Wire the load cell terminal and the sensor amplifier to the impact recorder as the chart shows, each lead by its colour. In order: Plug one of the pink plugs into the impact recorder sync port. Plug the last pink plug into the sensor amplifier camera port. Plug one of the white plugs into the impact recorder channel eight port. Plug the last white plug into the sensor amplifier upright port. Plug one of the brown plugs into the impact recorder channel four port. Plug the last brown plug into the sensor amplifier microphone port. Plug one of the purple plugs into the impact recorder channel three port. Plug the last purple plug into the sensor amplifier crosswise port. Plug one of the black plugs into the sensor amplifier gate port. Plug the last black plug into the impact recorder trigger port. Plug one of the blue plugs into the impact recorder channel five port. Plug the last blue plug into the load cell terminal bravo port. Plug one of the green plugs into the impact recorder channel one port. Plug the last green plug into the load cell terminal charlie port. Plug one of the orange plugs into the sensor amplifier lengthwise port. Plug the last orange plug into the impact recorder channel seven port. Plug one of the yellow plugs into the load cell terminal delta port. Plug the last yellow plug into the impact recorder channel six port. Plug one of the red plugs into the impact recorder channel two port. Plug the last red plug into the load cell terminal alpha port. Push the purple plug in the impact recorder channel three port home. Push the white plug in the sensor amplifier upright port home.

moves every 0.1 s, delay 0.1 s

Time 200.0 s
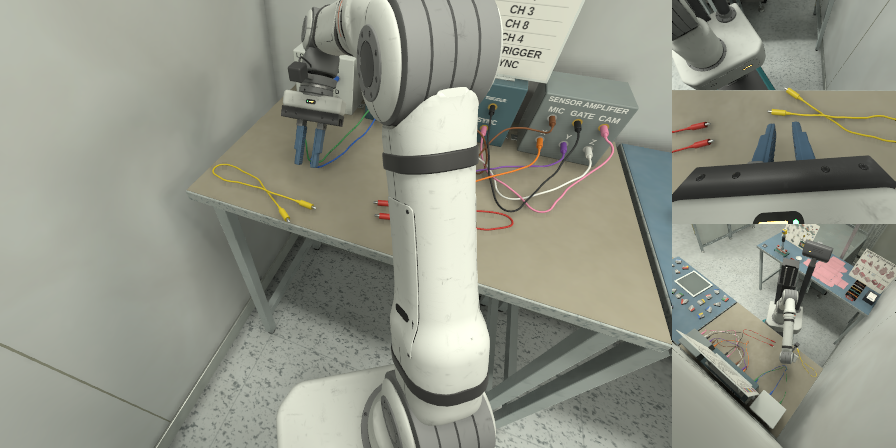C549 R483600374490582444402501518022e514527321 E490549

R476504479496470500500
R478510478496472500500
R485515480498479500500
R494517484499490500500
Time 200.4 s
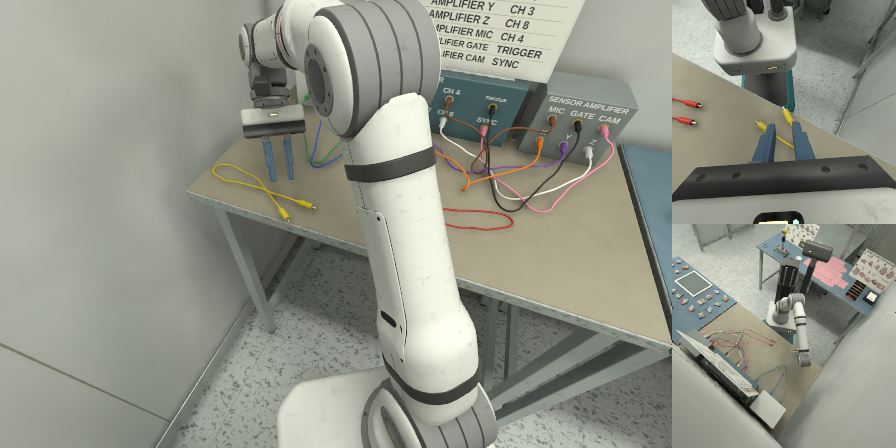C549 R473603364516579441404500473022e504529320 E490549

R500513491499497500500
R501506497
hold
hold
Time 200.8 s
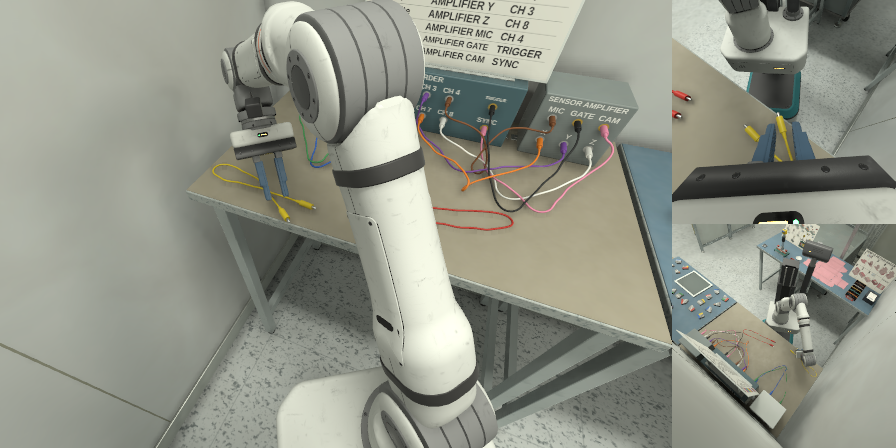C549 R472608361520578441405500468022e503529320 E490549

hold
R502507497500501500496
R504513495
R504516494
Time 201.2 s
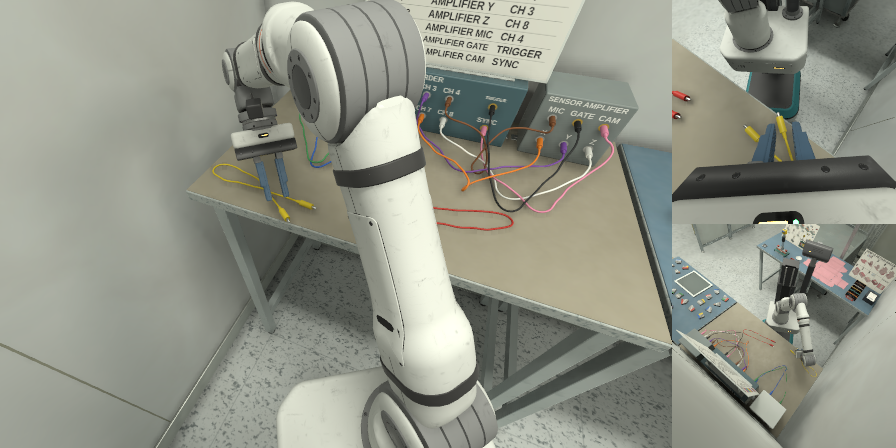C549 R473610360519578441405500469022e504529320 E490549

R503517495
R502514497
R501510499
hold
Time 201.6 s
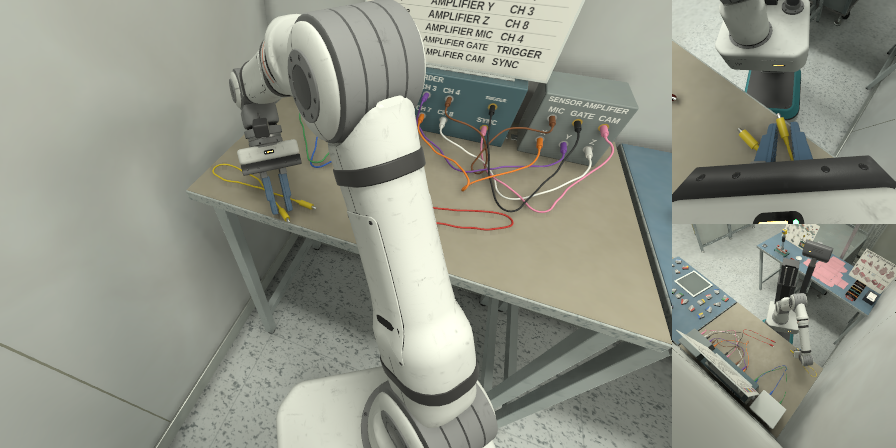C549 R474616359519578441405500469018e503529320 E490549

hold
R500502500501500500482
hold
hold
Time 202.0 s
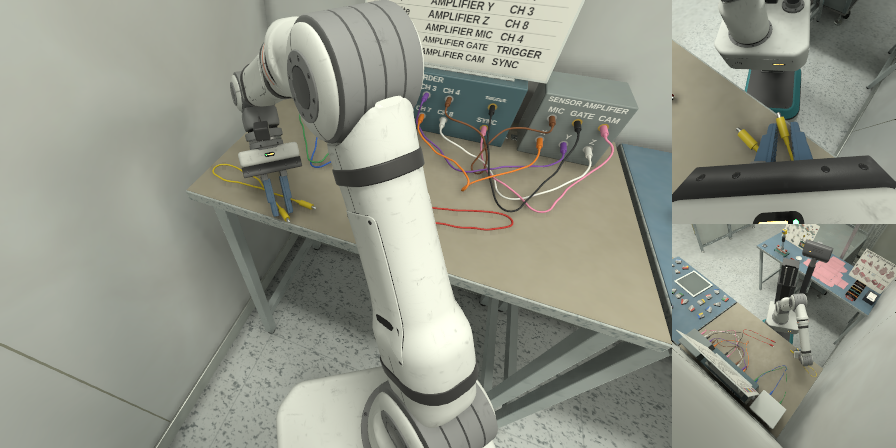C549 R474616359520579442405500469016e503529320 E490549

hold
hold
hold
hold
hold
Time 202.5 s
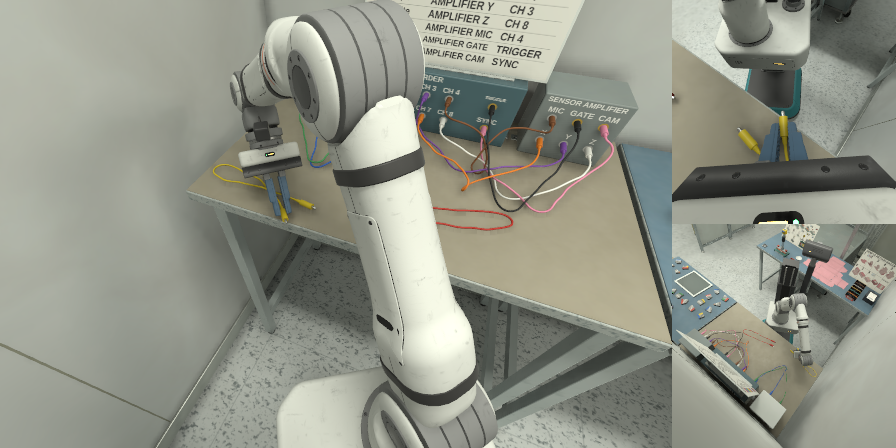C549 R474616359520579442405501469011e503529320 E490549

R498493501
R498482504500501501500
R499468509500505501500
R499461514501511500500
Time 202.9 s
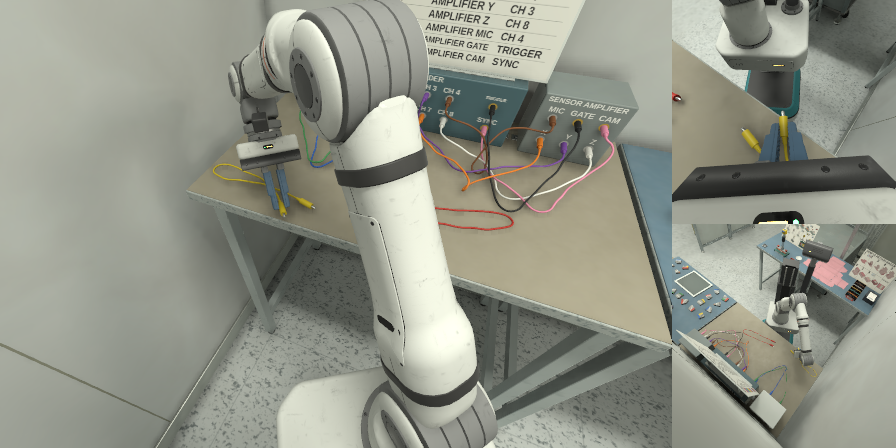C549 R474609361517579441404500472011e505528319 E490549

R500464518502520500500
R501471520502528500500
R502478522502531500500
R501482522502531500500
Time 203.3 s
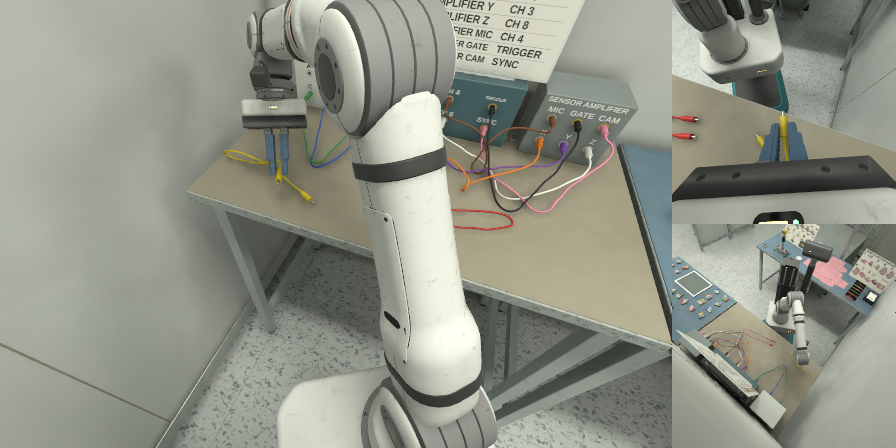C549 R474596369495581442400500509011e511527320 E490549

R501484521503531500500
R501484520503531500500
R501486520502531499500
R502488521501532499500
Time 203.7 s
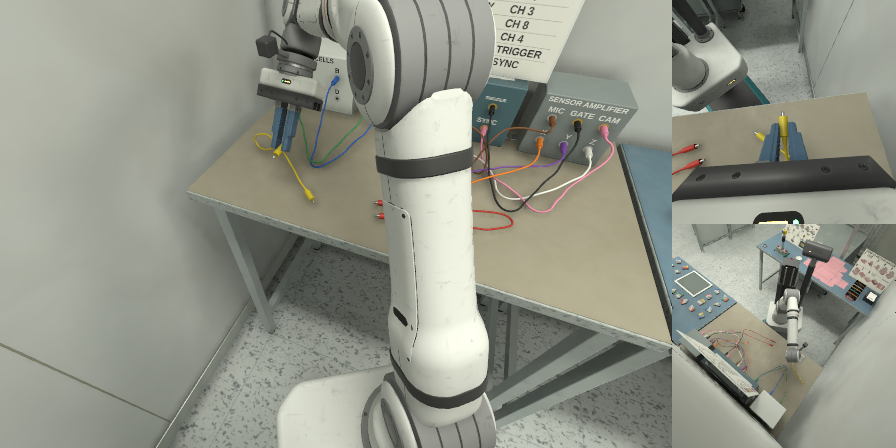C549 R474589379470583453416500554011e517525318 E490549

R502490520501532499500
R502491519501531499500
R501492520501531499500
R501494520501531499500
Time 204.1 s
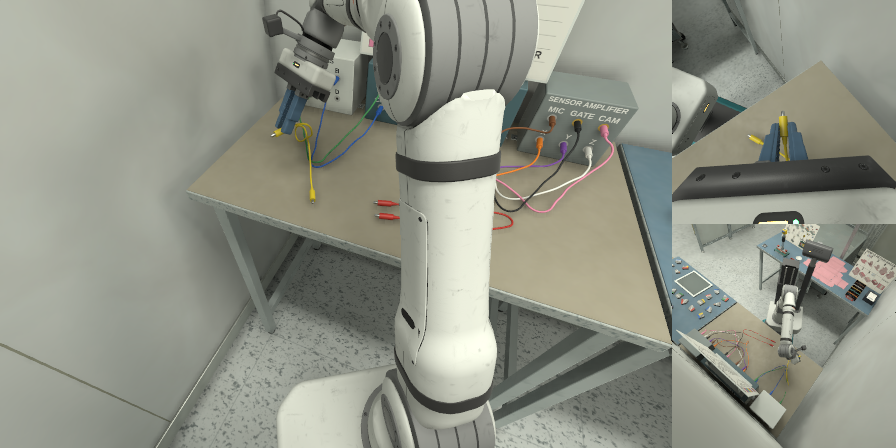C549 R475585388454584473450501587011e521522314 E490549

R502495519501531500500
R502496519501532500500
R502497519500532500500
R503499519500531500500
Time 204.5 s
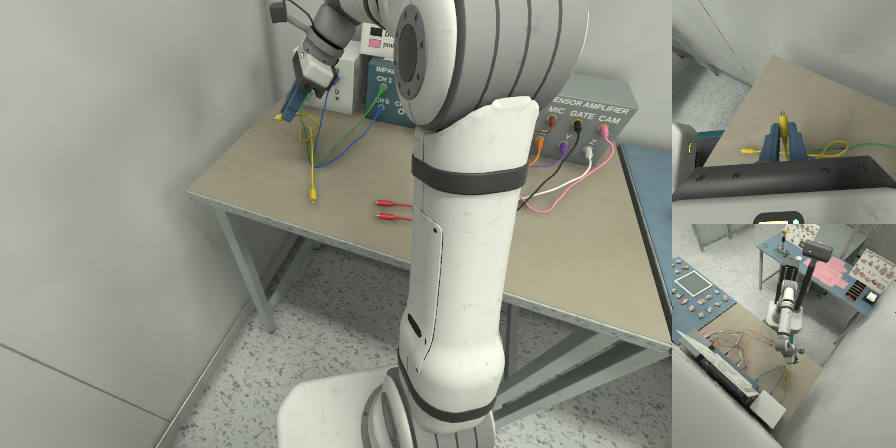C549 R476584396447585498496501600011e524519307 E490549

R503500519500531500500
R503500519500532500500
R503501519500532500500
R504502519500531500500
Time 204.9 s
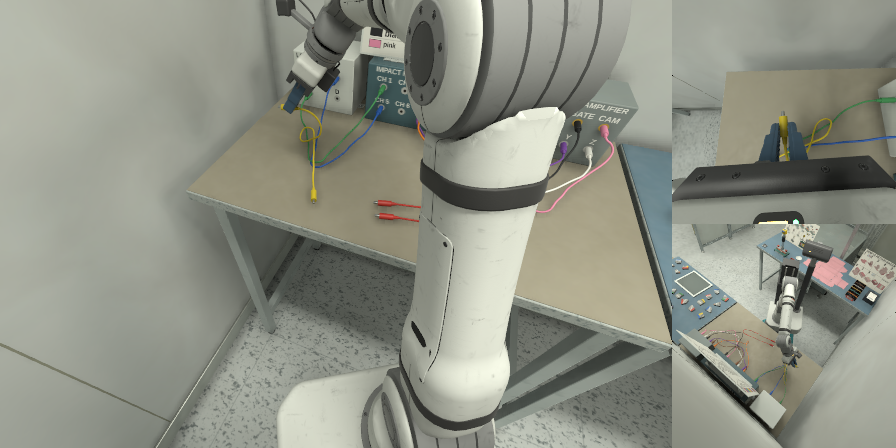C549 R477584405452585522543501590011e524517302 E490549

R504503519501531500500
R504505519501532500500
R504507520501532501500
R505509520501531501500
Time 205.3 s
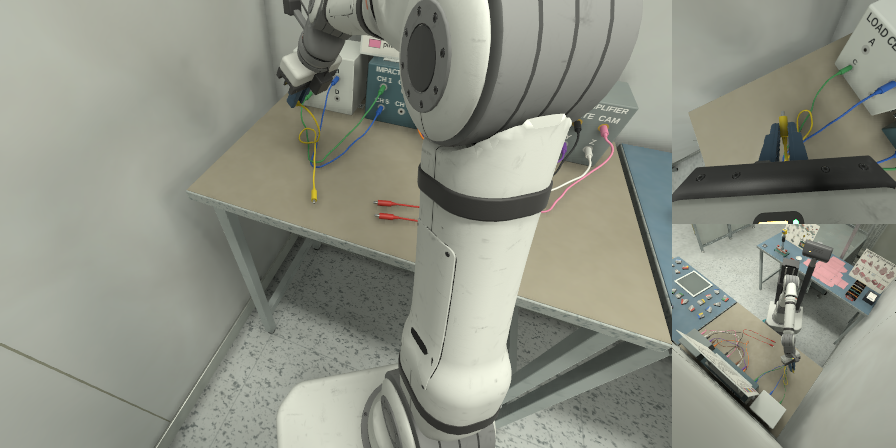C549 R479586413467584543580500561011e522517300 E490549

R504508516501525501500
R503507512501519500500
R503507511501516500500
R503507511501516501500
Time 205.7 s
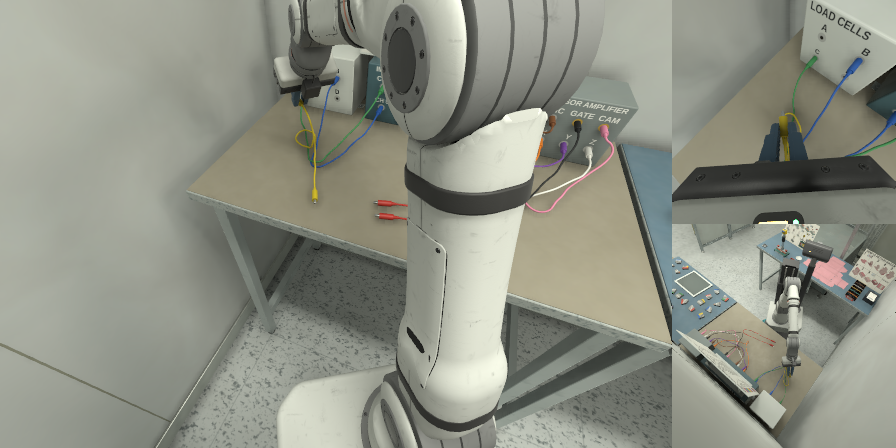C549 R481590419482583552595500532011e520518303 E490549

R503508511501516501500
R503510511501516500500
R503511512501516500500
R503512513502517500500
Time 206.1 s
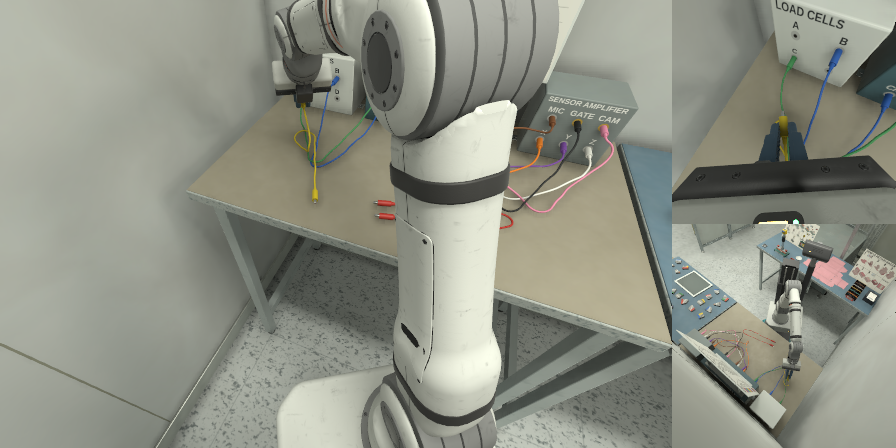C549 R482594424495582557600500509011e517520307 E490549

R505517518502522500500
R507522523503527500500
R508523529503526499500
R510519532503522499500
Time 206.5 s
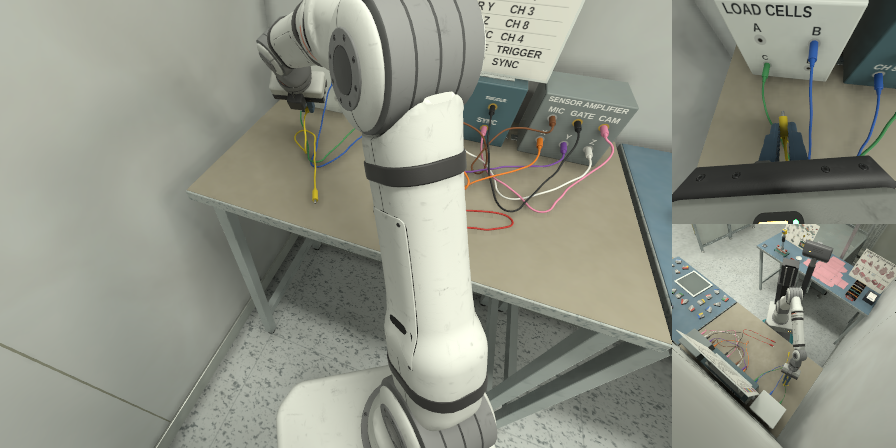C549 R485603434516580557596500473011e510527319 E490549

R512515532502514500500
R513510528
R516505521501501500500
R517503513
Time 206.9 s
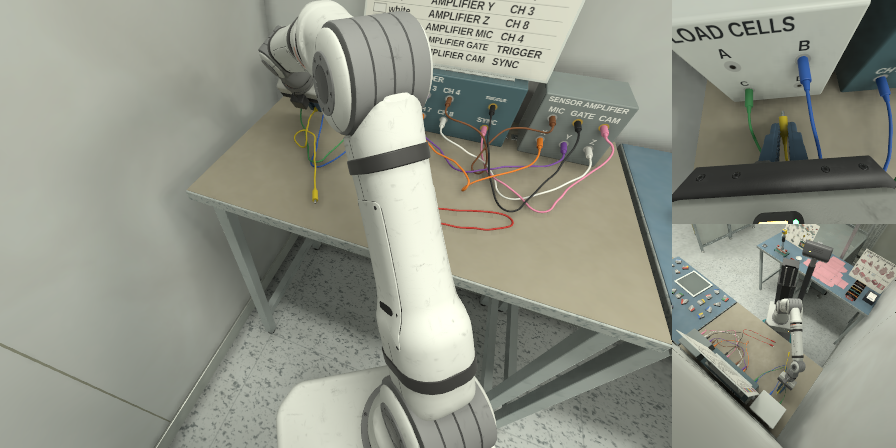C549 R491608446524579556592500461011e508534330 E490549

R517501503500500500500
R515500496
R509500496
hold
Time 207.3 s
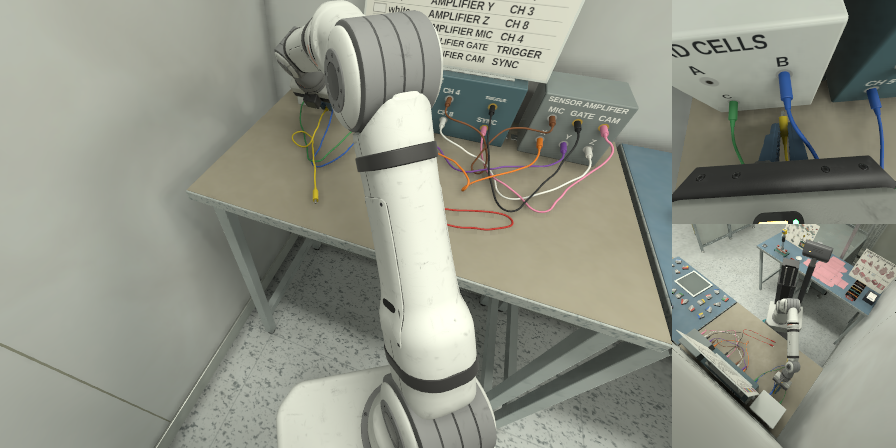C549 R497608447523579556592500461011e511533329 E490549

hold
hold
R500499499
hold
R502499502
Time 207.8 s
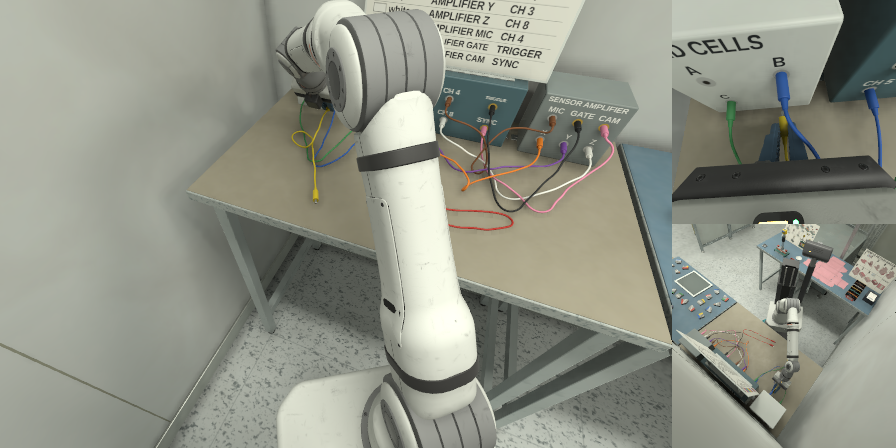C549 R497608446524579556592500461011e511533329 E490549

R505499506
R506499509
R506499510
R505499510
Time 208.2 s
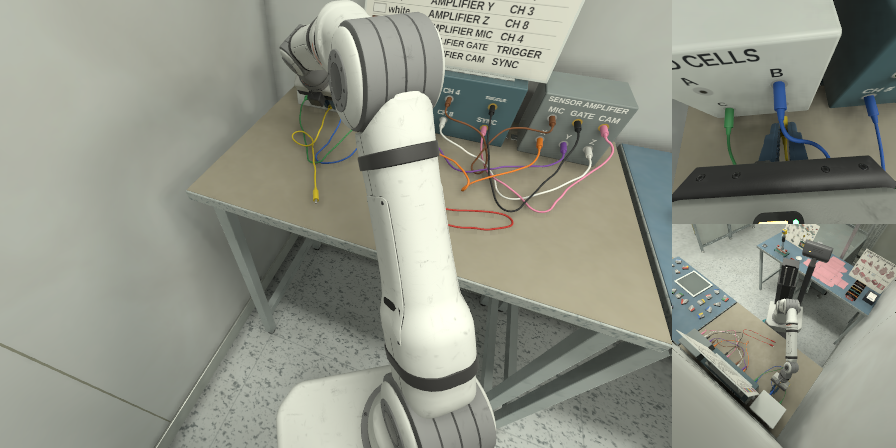C549 R499608450523579556592500461011e512534332 E490549

R505500509
R503500508
R504501508
R505501510
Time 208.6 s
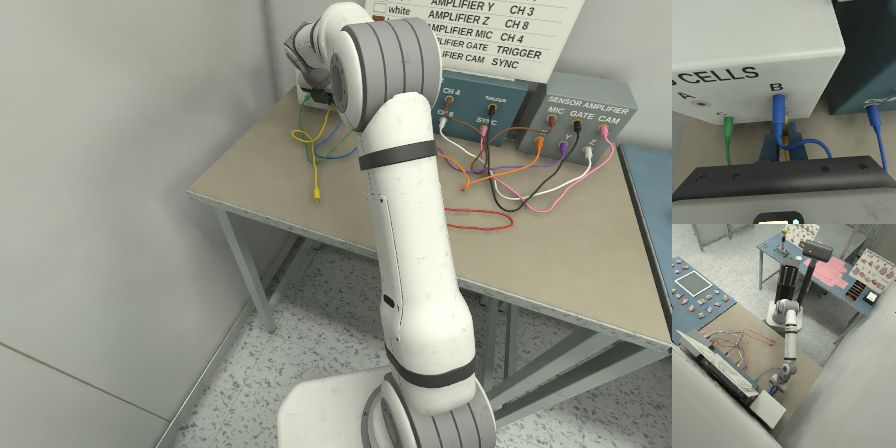C549 R500608452523580556592500462011e512536334 E490549

R506502512
R506502512
hold
R503502506
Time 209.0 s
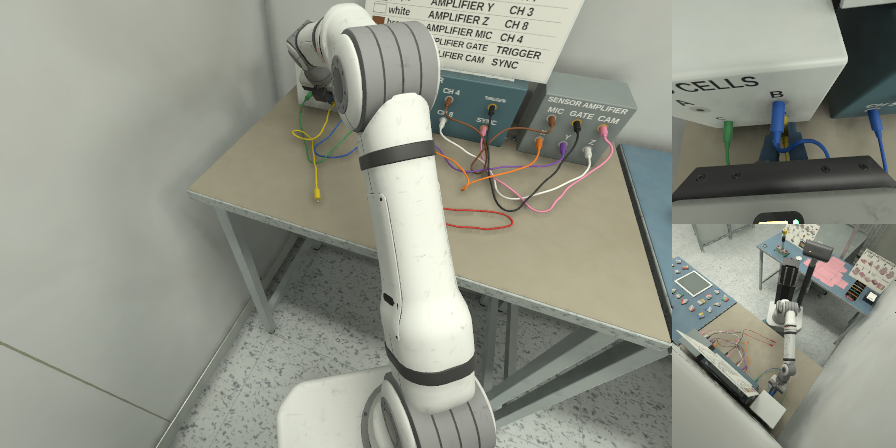C549 R501608454523580555592500462011e512537335 E490549

R501501501
R500501499
R500501498
hold
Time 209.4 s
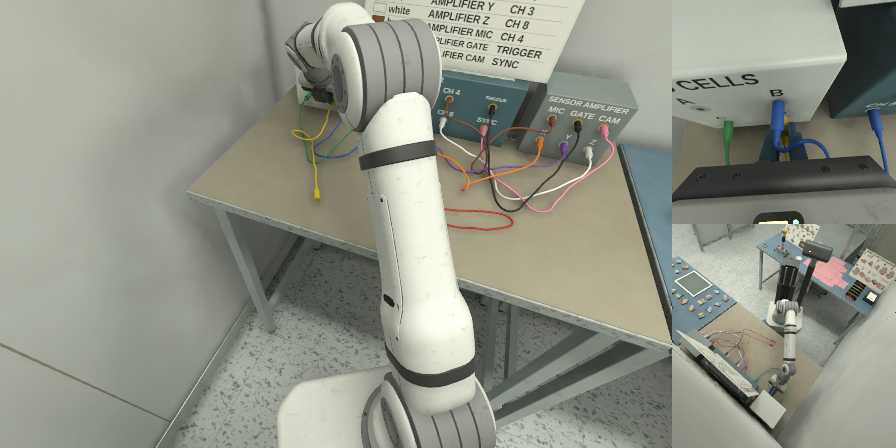C549 R500608453523579557592501462011e512536334 E490549

hold
R500500499499500500511
hold
hold
R500500499
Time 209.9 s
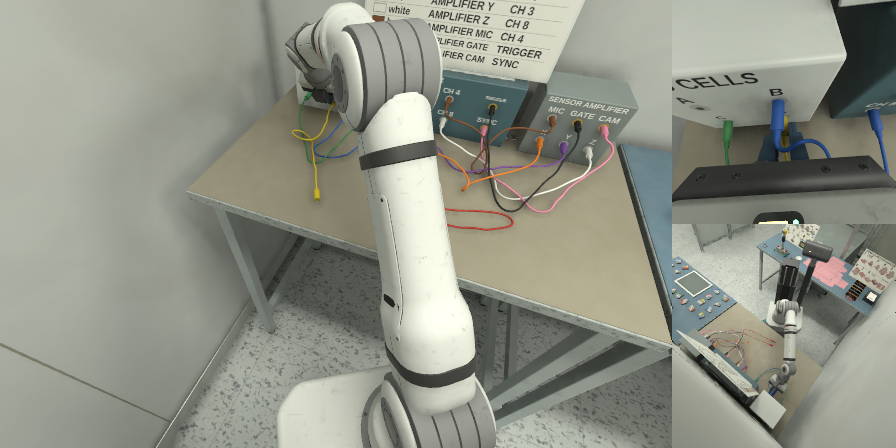C549 R500608453523579557592500462021e512536334 E490549

hold
hold
R499496496
R496490490
R492482481500496500500
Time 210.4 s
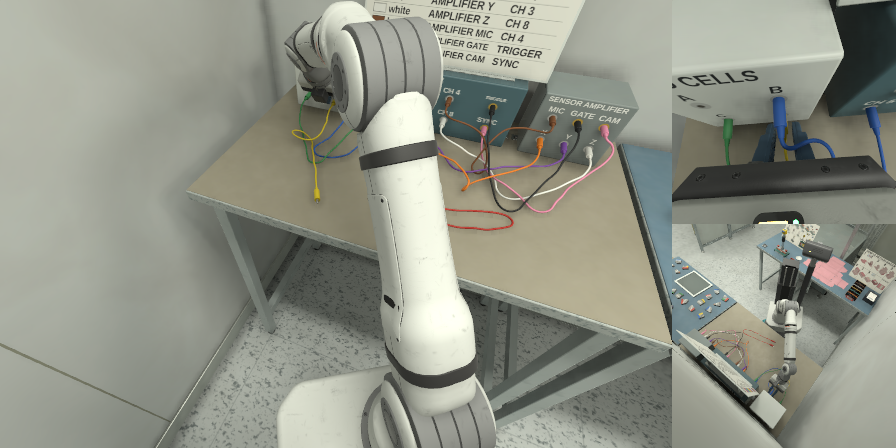C549 R500606451523579557592500462022e512534331 E490549

R489478470499488500500
R489479464498480500500
R490486465497473501500
R492494472496472500500
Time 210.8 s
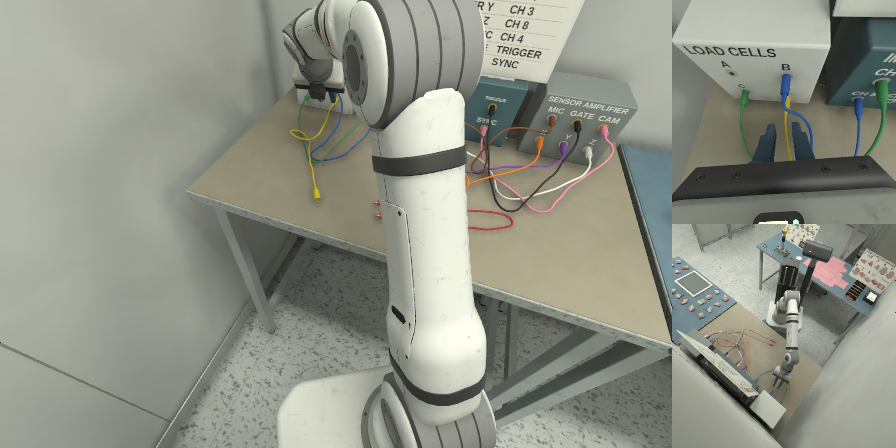C549 R495598437507580559599500489022e517524317 E490549

R495497480497477500500
R495498484498482500500
R496498485499484500500
R496498486499483500500
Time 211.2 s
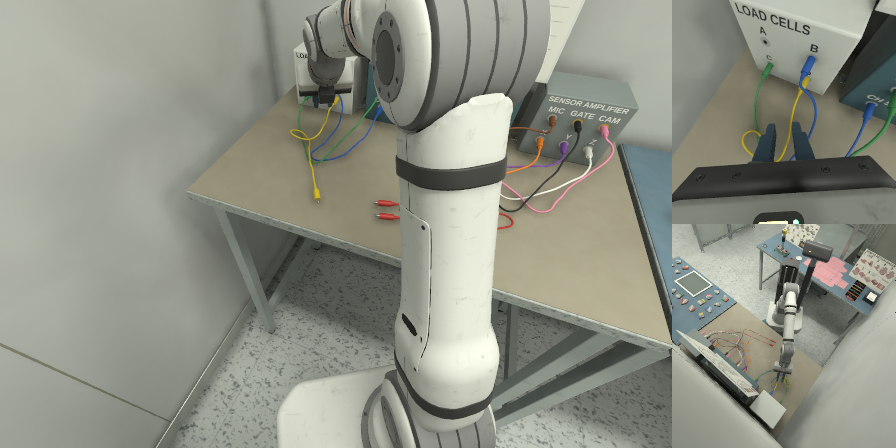C549 R492597429489582556598500519022e520521310 E490549

R497499486498483500500
R497500486498484500500
R496499487499484500500
R496499484499479499500
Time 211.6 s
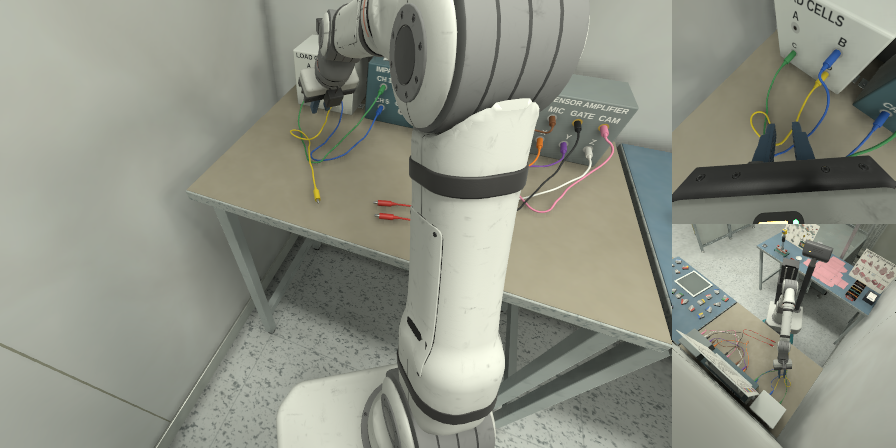C549 R491596423476583550591500542022e523519307 E490549

R496500479499473499500
R495500477499468499500
R495500477499467499500
R495501478499466499500
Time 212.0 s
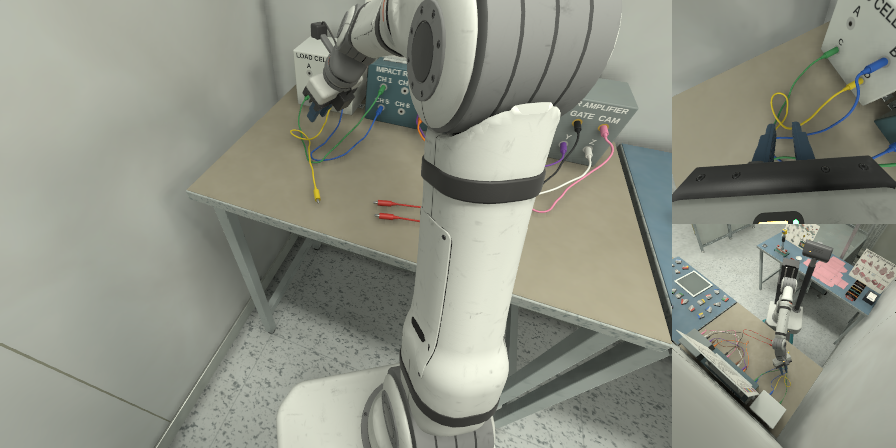C549 R489597413458584534563500577022e525519306 E490549

R496501478500466499500
R497502479500467499500
R498503480500467500500
R498503482500467500500
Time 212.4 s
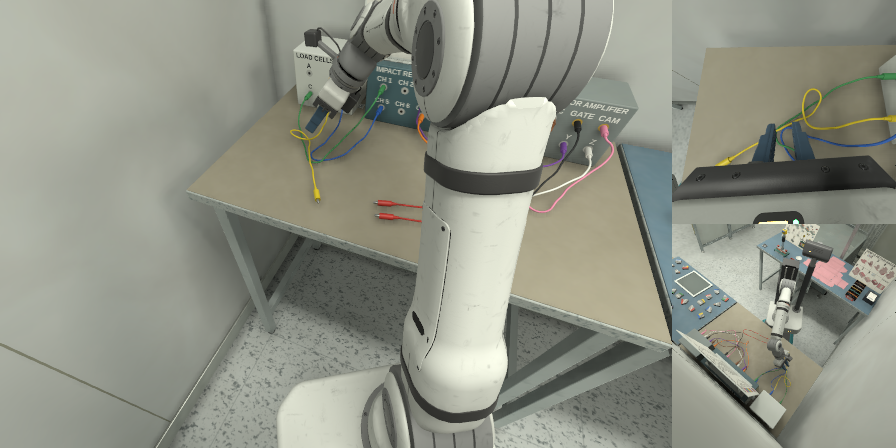C549 R487597404448585510518500598022e527520310 E490549

R498504482500467499500
R499504482500467499500
R499503482499467500500
R500503482500467500500
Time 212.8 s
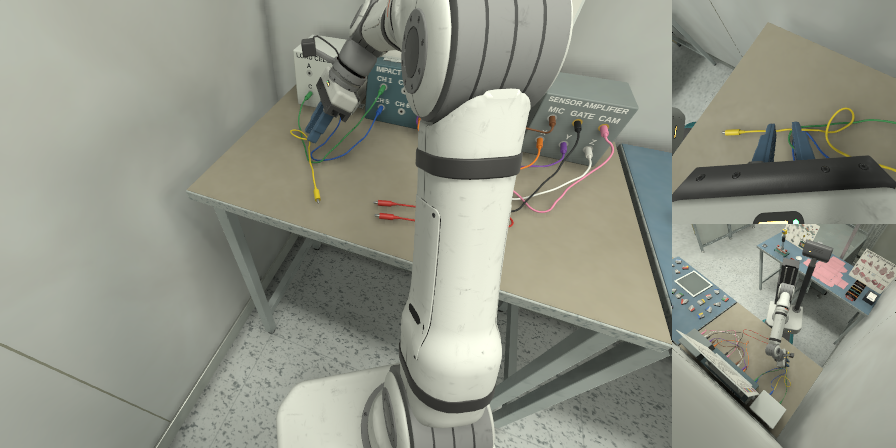C549 R486599396450585483468500595022e525523317 E490549

R500503482500467500500
R501502483500467499500
R502502484500467499500
R502502484500467499500
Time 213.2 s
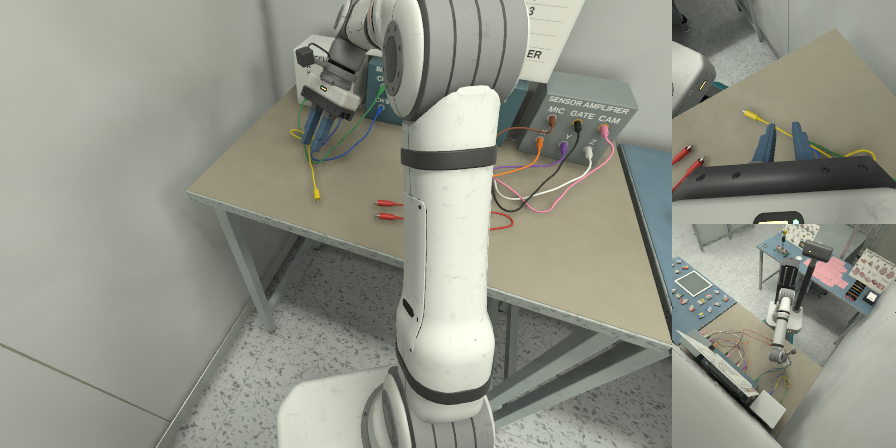C549 R487600389465585461426500568022e522527322 E490549

R503502485501467500500
R504502486501468500500
R504502486501468499500
R504505485501469499500
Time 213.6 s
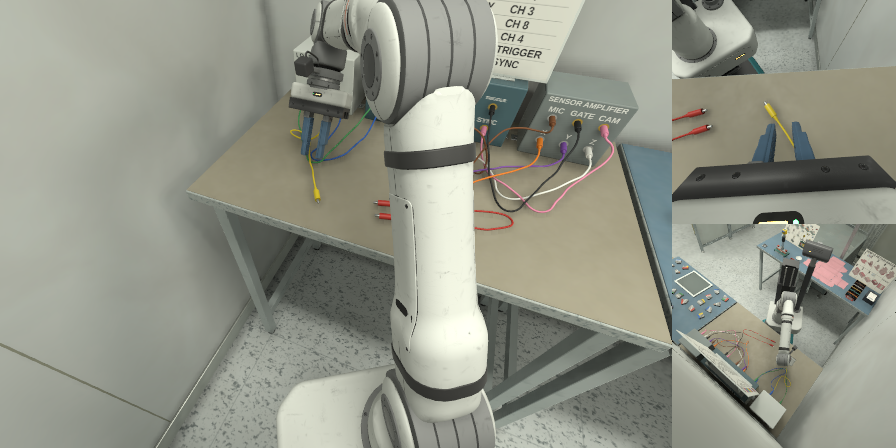C549 R488601382487586450403500524022e517528324 E490549

R504510484501472500500
R504514484501479500500
R503517487501489499500
R502514492500496499500
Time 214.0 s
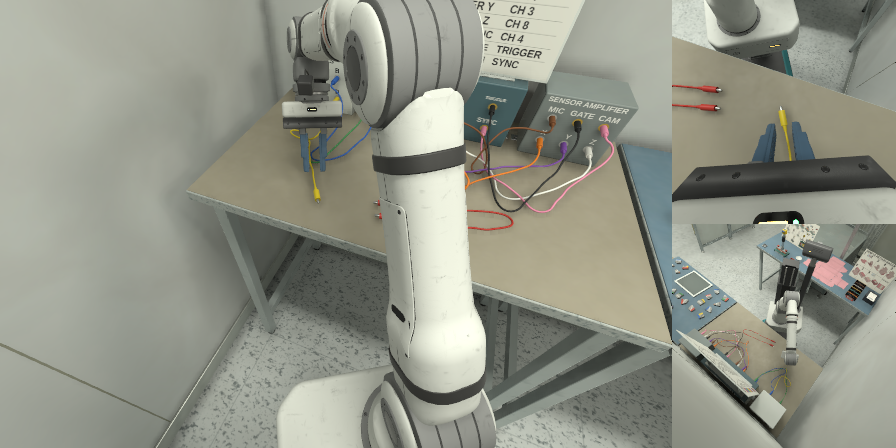C549 R490606376504587450400500493022e515527321 E490549

R501506497
hold
hold
R500506496500498500500
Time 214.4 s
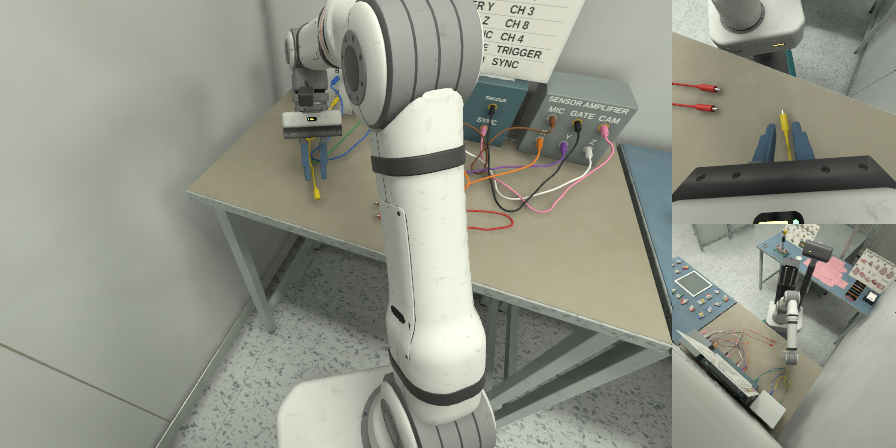C549 R490608375504586450400500492022e514527321 E490549

R501513493500496500500
R501517493500496500500
R501517494500497500500
R500514496
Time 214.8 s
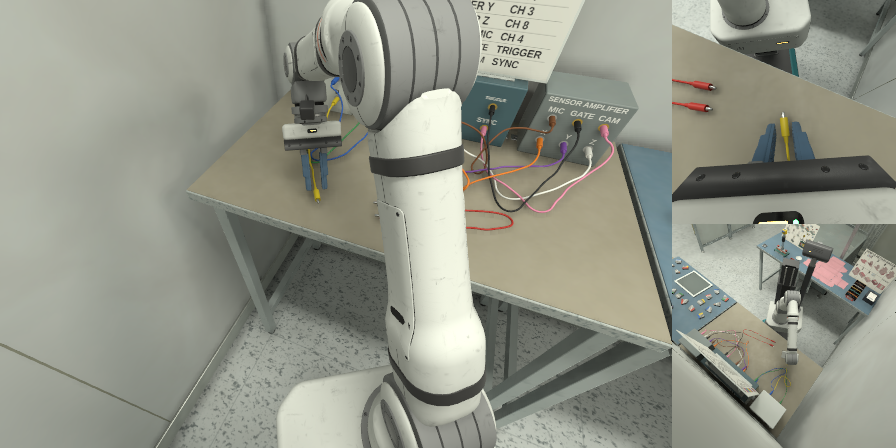C549 R491615372507586450401500487022e514527321 E490549

R500509498
R500505500
R500502500
hold
R500502500500500501478
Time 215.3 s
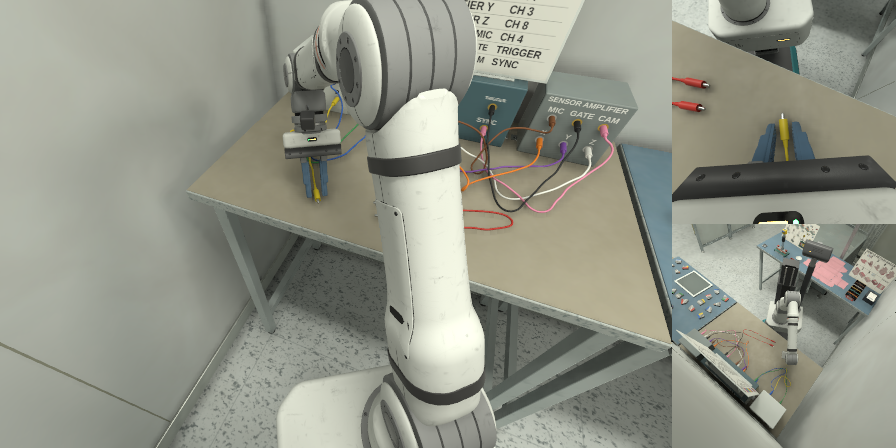C549 R490617372507586450401500486022e513527321 E490549

hold
hold
R498502500500500500500
hold
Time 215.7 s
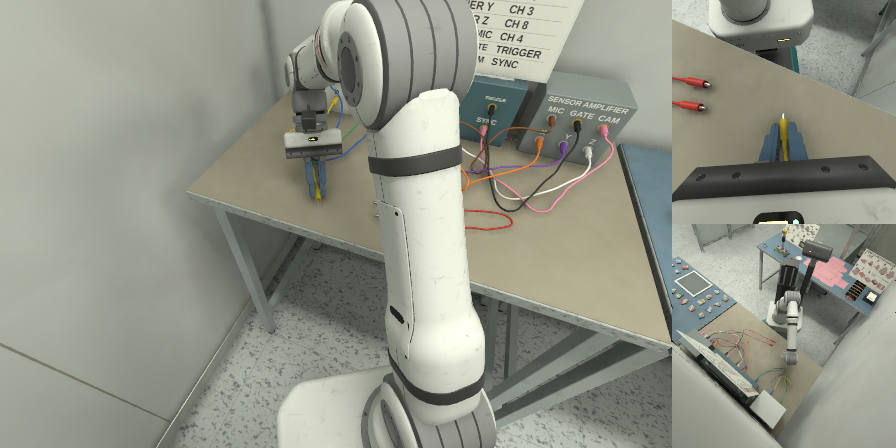C549 R491617372507586450401500486011e513527321 E490549

R499502499
hold
hold
R499493501
R499482504500501500500
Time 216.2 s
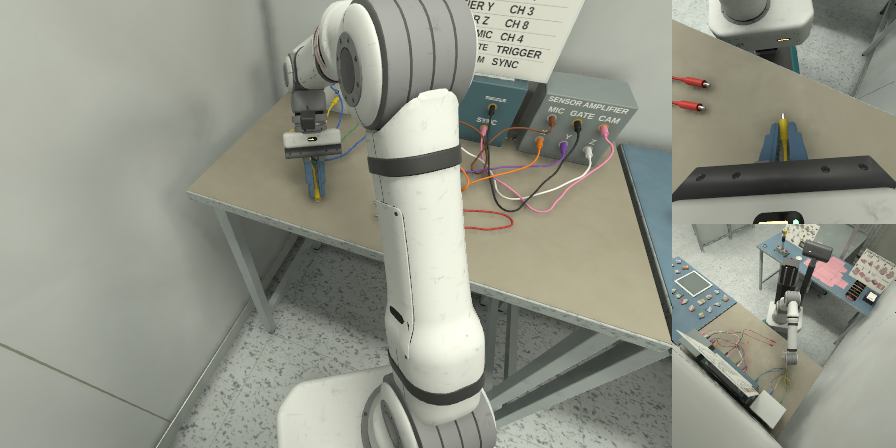C549 R490616372507586450401500486011e514527321 E490549

R502468508500506500500
R505461512500513500500
R508466514500522500500
R511475515500529500500
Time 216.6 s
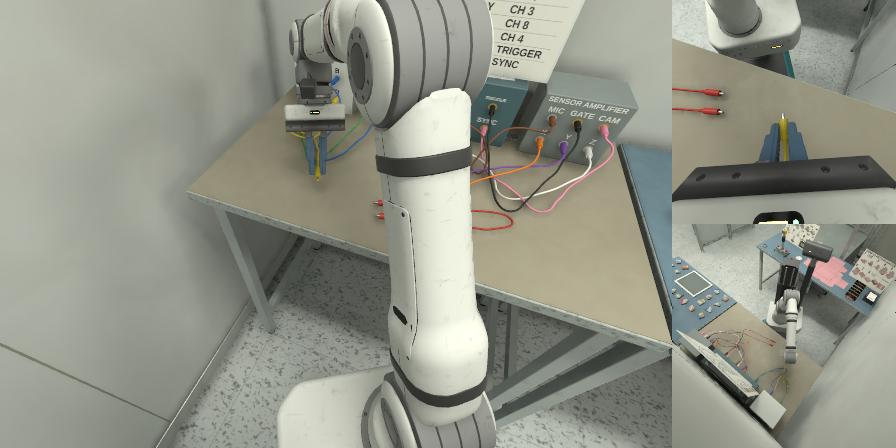C549 R492601377497587450400500506011e517526320 E490549

R512482514500531501500
R512485514500532501500
R512487514500532500500
R512488514500532500500
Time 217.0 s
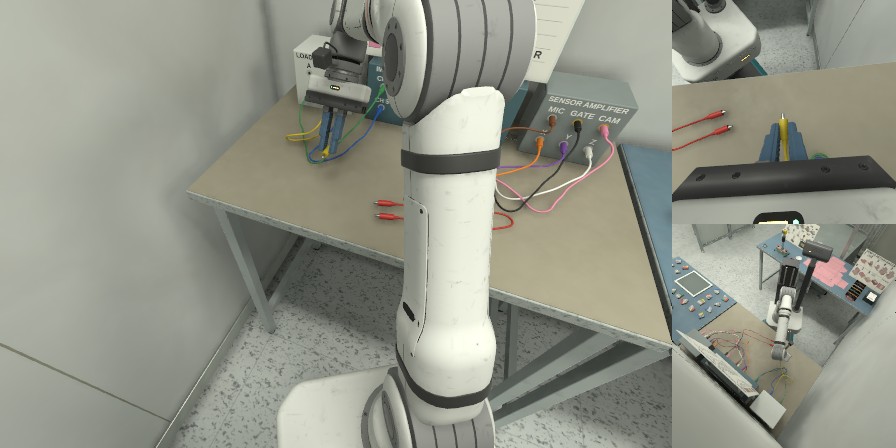C549 R497595383474587457414500552011e524524318 E490549

R511490513500532500500
R511491513500532500500
R511493514500532500500
R511494514500532500500
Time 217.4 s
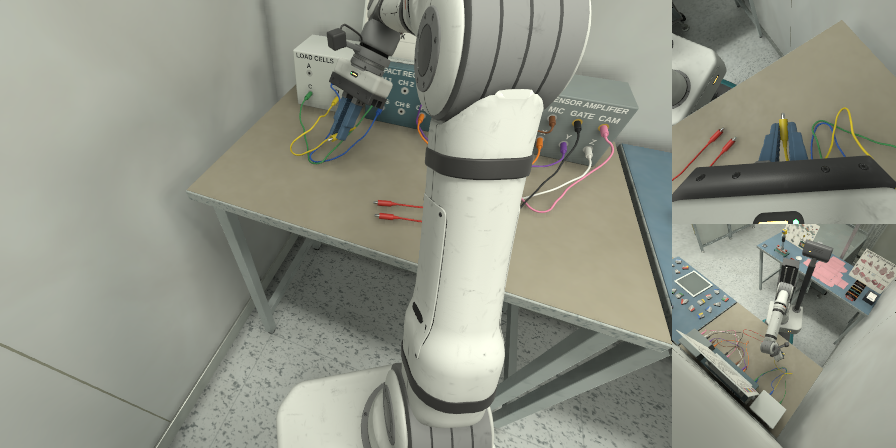C549 R502591389457587474449500586011e529521313 E490549

R511495513500532500500
R511496513500532500500
R511496513500532500500
R511497513501533500500
